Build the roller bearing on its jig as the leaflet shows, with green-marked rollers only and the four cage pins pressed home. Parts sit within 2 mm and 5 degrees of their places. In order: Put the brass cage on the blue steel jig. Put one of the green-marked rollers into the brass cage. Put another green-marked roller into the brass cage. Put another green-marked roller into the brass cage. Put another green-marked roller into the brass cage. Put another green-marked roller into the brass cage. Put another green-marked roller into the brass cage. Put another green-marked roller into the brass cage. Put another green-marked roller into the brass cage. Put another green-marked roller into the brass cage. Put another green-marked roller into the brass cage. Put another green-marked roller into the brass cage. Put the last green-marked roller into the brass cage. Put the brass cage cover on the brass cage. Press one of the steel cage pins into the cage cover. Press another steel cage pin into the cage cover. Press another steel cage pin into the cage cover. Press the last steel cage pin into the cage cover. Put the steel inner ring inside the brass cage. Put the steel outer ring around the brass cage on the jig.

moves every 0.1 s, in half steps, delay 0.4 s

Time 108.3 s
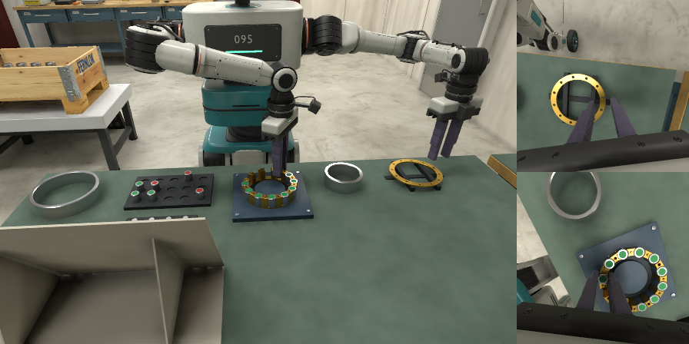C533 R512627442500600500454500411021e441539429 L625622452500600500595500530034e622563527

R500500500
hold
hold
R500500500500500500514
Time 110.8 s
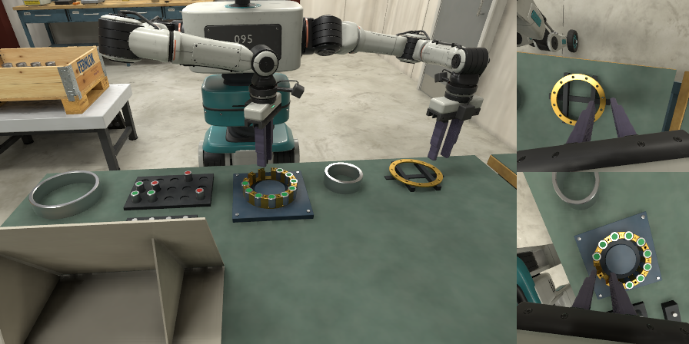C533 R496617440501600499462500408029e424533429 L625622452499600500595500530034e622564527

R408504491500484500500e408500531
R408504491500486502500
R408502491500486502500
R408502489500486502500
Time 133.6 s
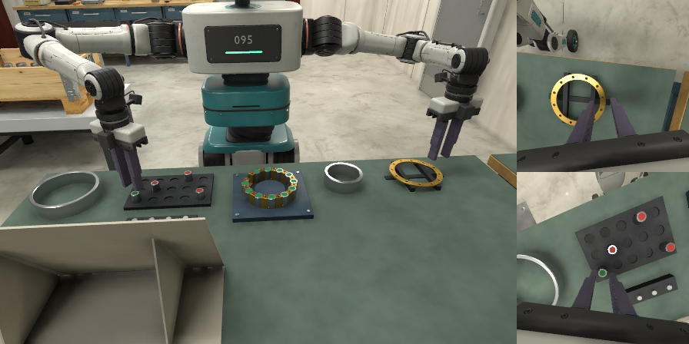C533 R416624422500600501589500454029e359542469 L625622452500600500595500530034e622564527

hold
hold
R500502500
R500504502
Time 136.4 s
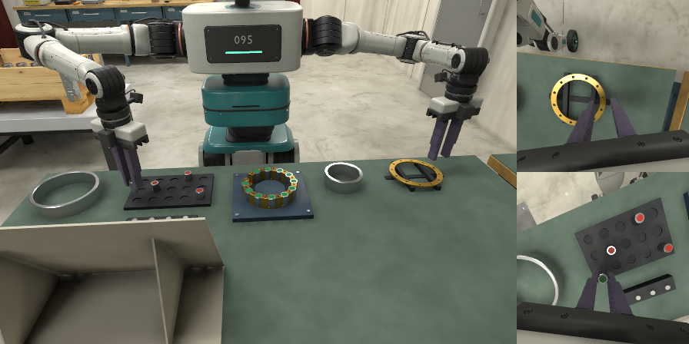C533 R420618423500600500589500454021e361540466 L625622452500600500595500530034e622564527

R592498517
R590498517e567484445
R590500517
R592498517
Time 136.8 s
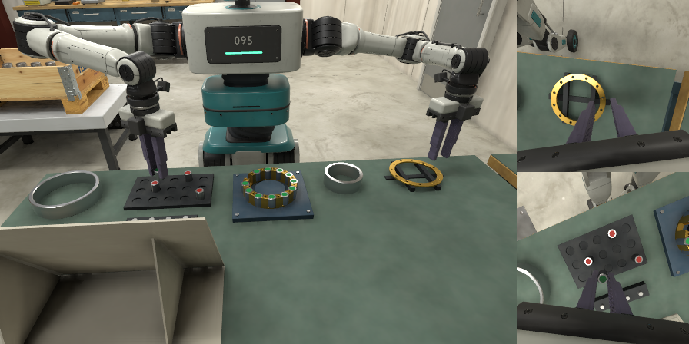C533 R439615426499600501589501454021e372536452 L625622452500600500595500530034e622564527

R592498517
R590498517e584490461
R590498515
R586498513
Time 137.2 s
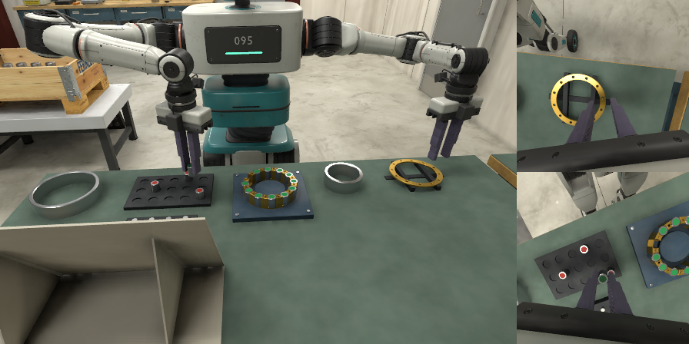C533 R459615430499600501589501454021e389533440 L625622452500600500595500530034e622564526

R572500513
R556504511
R534514504
R514522500
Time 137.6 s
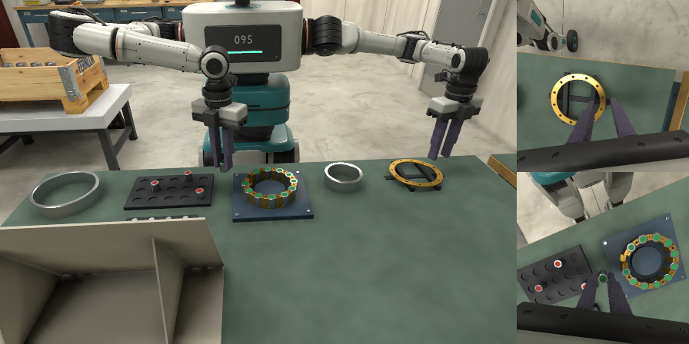C533 R479615433499600501589501454021e409532432 L625622452500600500595500530034e622563527

R504524500
R500520500
R500510500
hold
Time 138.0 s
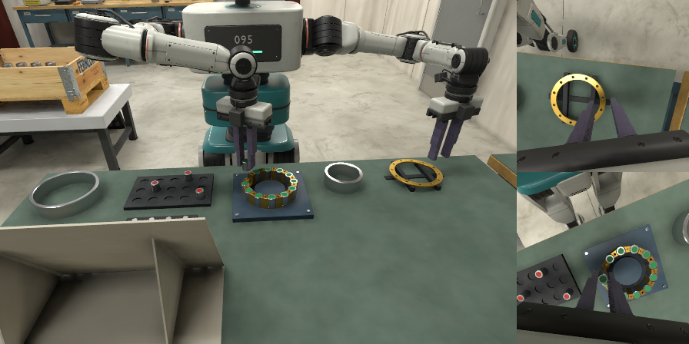C533 R490617435500600501589500454021e417534429 L625622452500600500595500530034e622563527

R500500502
hold
hold
R500500500
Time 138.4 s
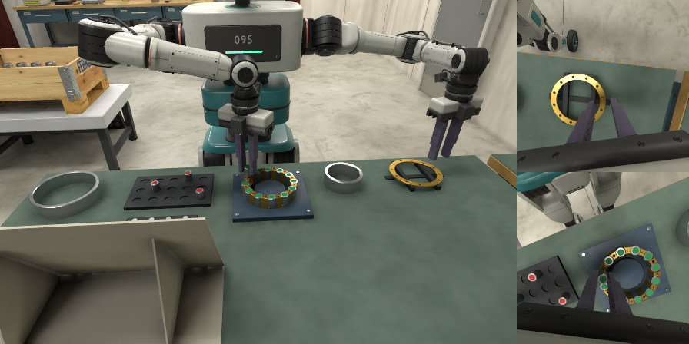C533 R490620435500600501589500454021e417535429 L625622452500600500595500530034e622563527

R500502500
R500506500
R500508500
R500510500
R500512500
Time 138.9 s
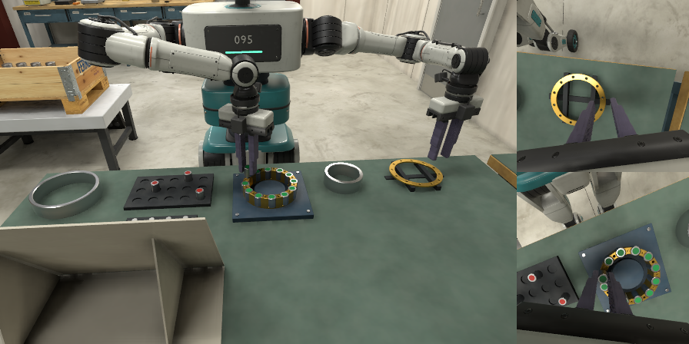C533 R490620435500600501589500454021e417535429 L625622452500600500595500530034e622563527

R500514500
R500516500
R500516500
R500516500e504500500
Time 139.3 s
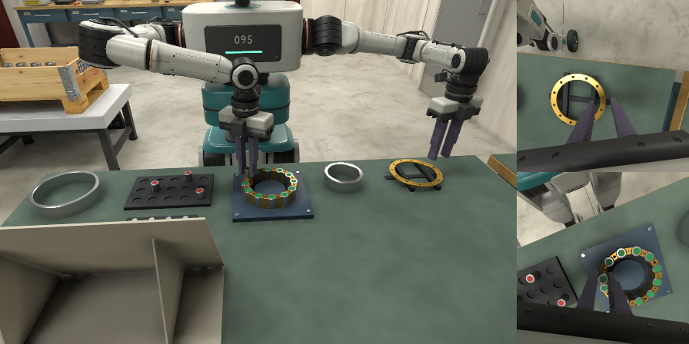C533 R490622435500600501589500454021e418537429 L625622452500600500595500530034e622563527

R500512500
R500508500
R500506500
hold
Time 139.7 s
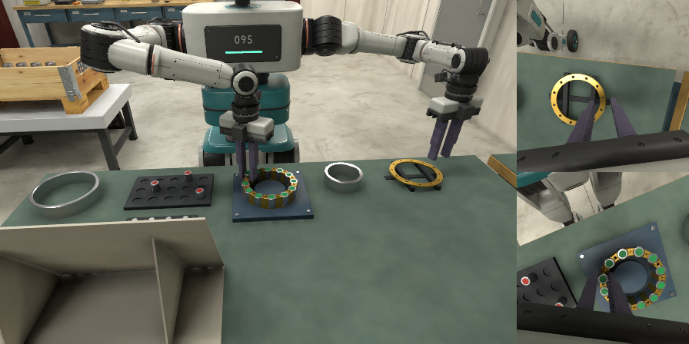C533 R490626435500600501589500454021e418538429 L625622452500600500595500530034e622564527

hold
R500500500500500500514
R500500500500500500508
hold
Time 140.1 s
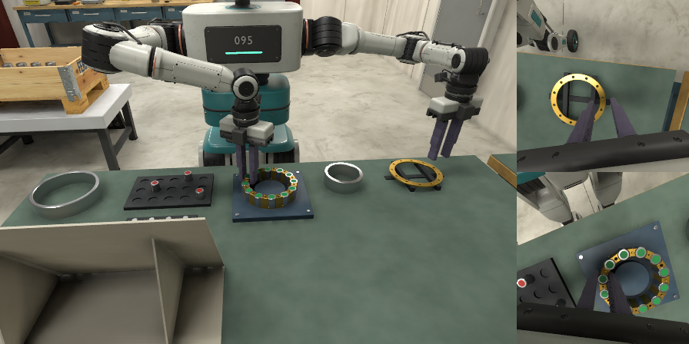C533 R490628435500600500589500454021e419538428 L625622452500600500595500530034e622564527

hold
hold
hold
hold
hold
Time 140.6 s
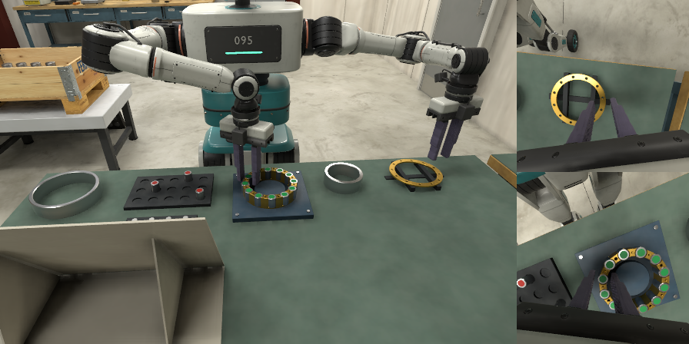C533 R490628435500600500589500454035e419538428 L625622452500600500595500530034e622564527

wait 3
R500494500
R500484500
R498466500
R496454496
R482454482
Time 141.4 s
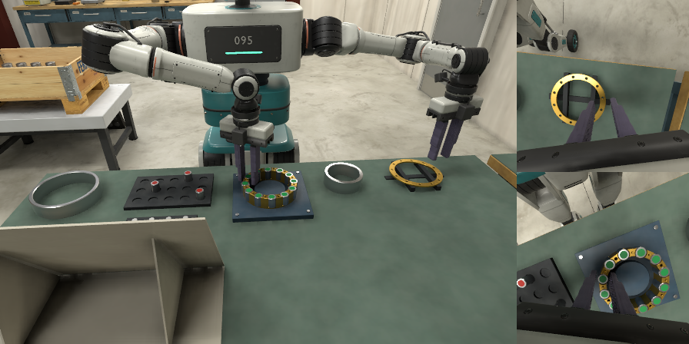C533 R490627435500600501589500454029e419538429 L625622452500600500595500530034e622564527

R462462464500500500503
R451478449
R443496443500500500497
R439504439
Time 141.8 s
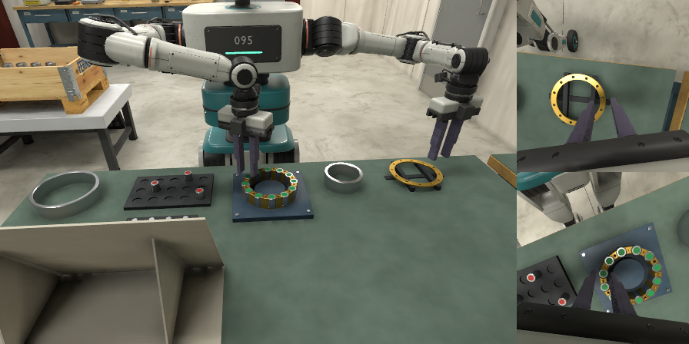C533 R488619433500600500589500454029e415534430 L625622452500600500595500530034e622564527

R439504439500500502495 L500500500500500500503
R439504439 L500502498500502500500
R441504439 L500506496500506500496
R441504439 L500508494500512498500
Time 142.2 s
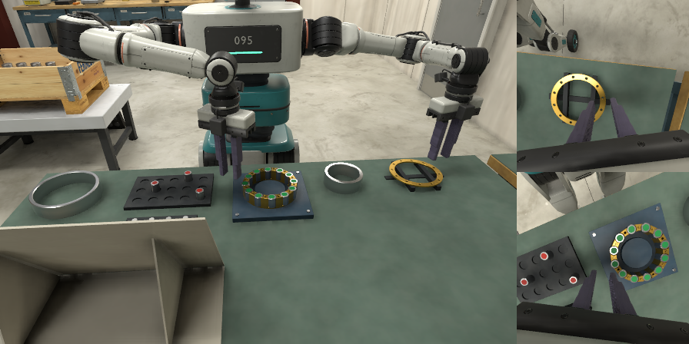C533 R476616421501600500589499454026e403534433 L625622452499600500595500530034e622564527

R443504441 L500512490500518498488
R451506451e480502510 L500516488500524500500
R462512462500500500503 L500518486500526500487
R478518476 L500516490500520500500
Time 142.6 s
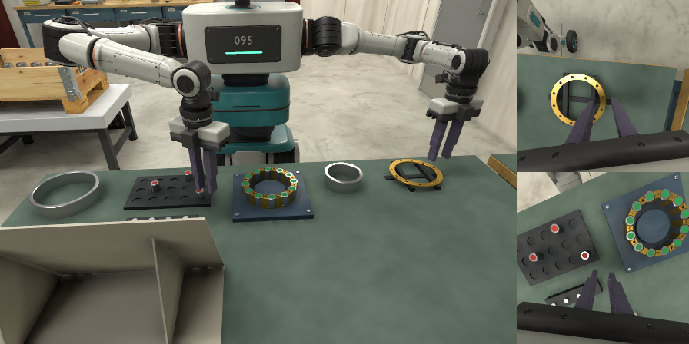C533 R462617408500600501589500454024e394537436 L625623451500600500597500525037e622563526

R488526488 L500514494500514500500
R494532494498500500495 L500516498
R498532498 L500516498
R500526500 L500512498
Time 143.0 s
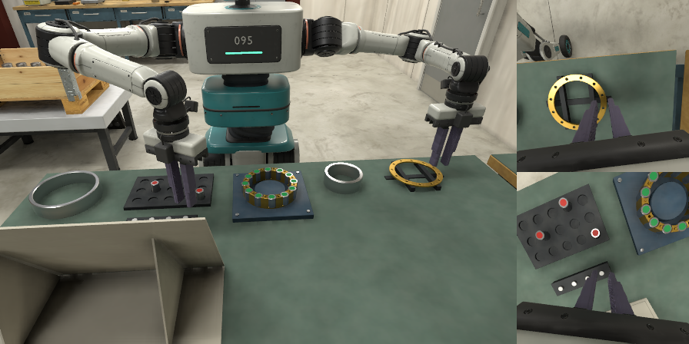C533 R454620399501600501589500454027e391538437 L625627448500600501600500507023e623562524

R502518500 L500510498
R502508500
hold
hold
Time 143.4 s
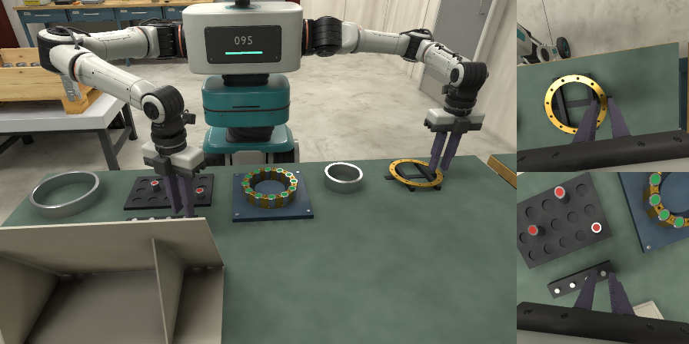C533 R453626399500600501589500454022e391542437 L625630448500600501600500505023e623561523

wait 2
L502502504
hold
L502504502
L500508502
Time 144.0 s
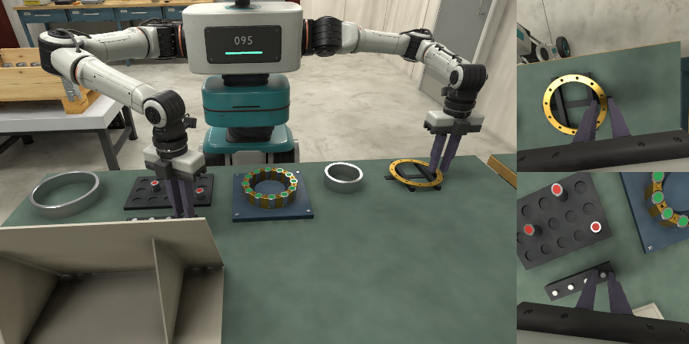C533 R453627399501600500589500454022e391542437 L625630448500600501600500505023e624561523

L500508502
L500506500
L500504500
L500504500
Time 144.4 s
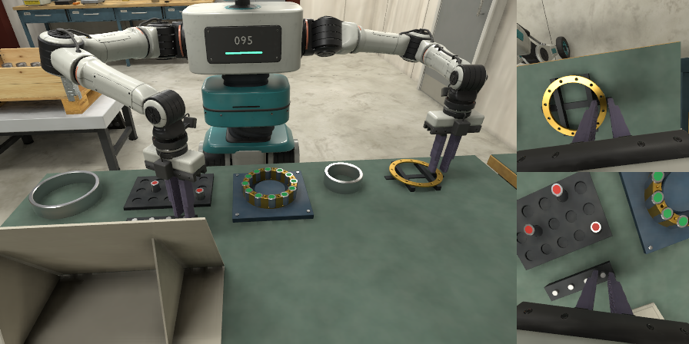C533 R453627399501600500589500454022e391542437 L625631449500600501600500505023e623561524

hold
hold
L502502500500500500497
hold
hold
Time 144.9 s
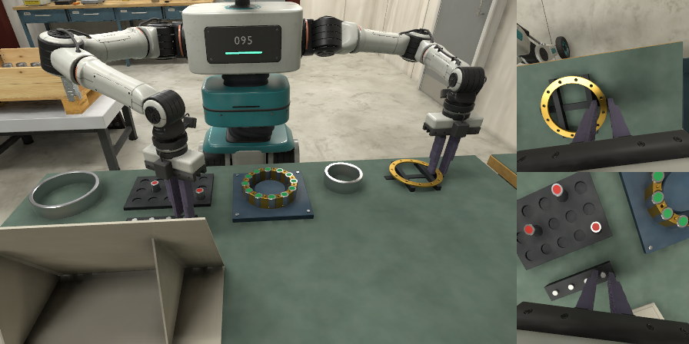C533 R453627399501600500589500454022e391542437 L625632449500600501600500505023e623561524

L502502498500500500506
hold
L502502498500500500514
hold
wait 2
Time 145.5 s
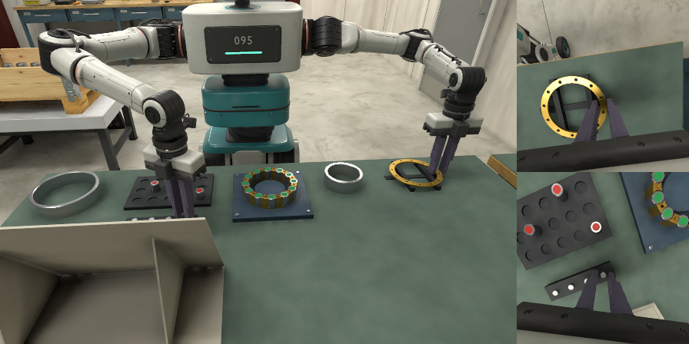C533 R453627399501600500589500454022e391542437 L625632449500600501600500505020e623561524

L498502500500500500486
hold
hold
hold
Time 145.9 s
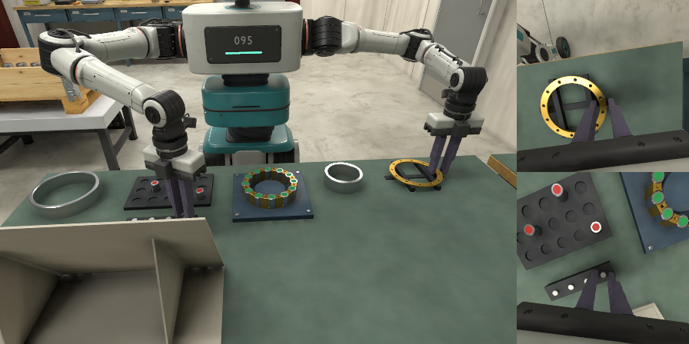C533 R453627399501600500589500454022e391542437 L626632449500600501600500505033e623561523

hold
hold
L500500500500500500481
hold
hold
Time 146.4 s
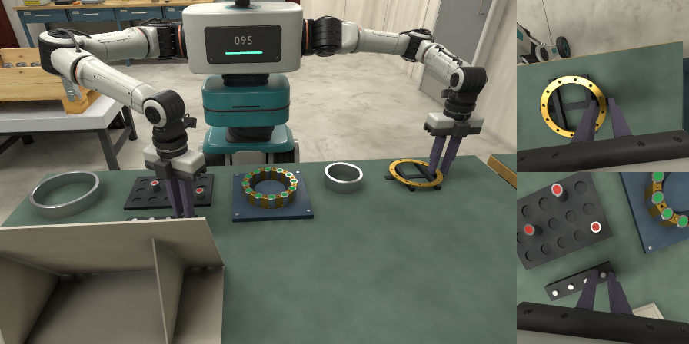C533 R453627399501600500589500454022e391542437 L626632448500600501600500505019e623561524

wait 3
L500498500
L500496500
L500492500
L498490500
L498490500
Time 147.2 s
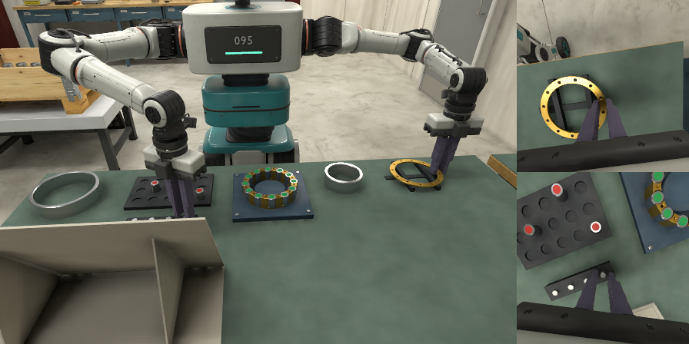C533 R453627399501600500589500454022e391542437 L626632449500600501600500505016e623561524

L500488500
L500488500
L500492500
hold
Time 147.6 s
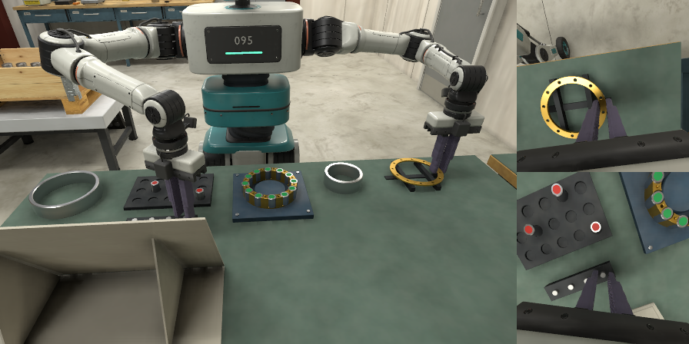C533 R453627399501600500589500454022e391542437 L626631449500600501600500505016e623561524

hold
L498494498
L496486498
L494476498
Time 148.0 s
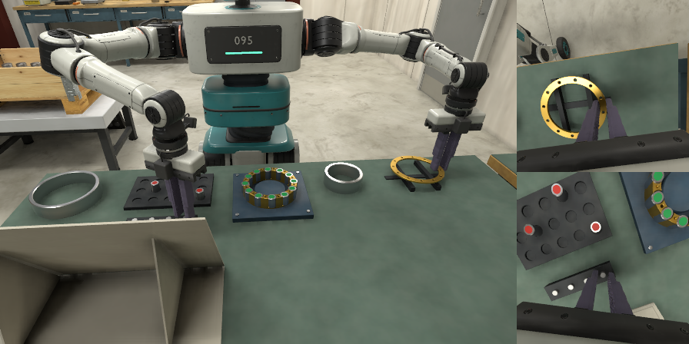C533 R453627399501600500589500454022e391542437 L626629449500600501600500505016e623561524

L490466498e500506498
L484456496
L474450494
L456458492
L438470487
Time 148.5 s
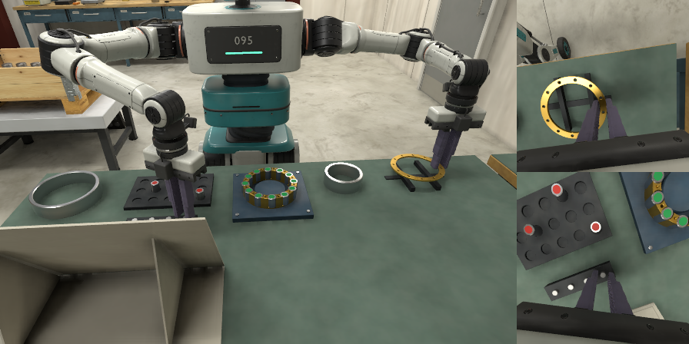C533 R453627399501600500589500454022e391542437 L625626448500600501600500505016e623561523

L426486485
L424494483
L424498485
L424498485
